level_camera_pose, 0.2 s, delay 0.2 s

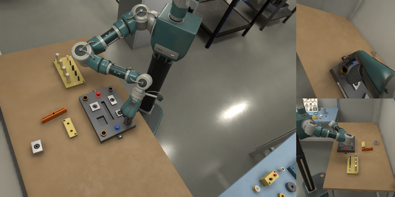R 109 914 477, 3 100 -3, -48 -1 -88, 20, tips 15 28 124, 24 63 125, 7 63 125, -10 43 56, -22 42 51. Base. Camera 980, 18 81 55, 98 -21 0
R527729369503600497452499412020t500500500i500500500m500500500r500500500l500500500 B500500500

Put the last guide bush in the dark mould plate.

R527731369503600497452499412006t500511497i499494498m500494498l501500500
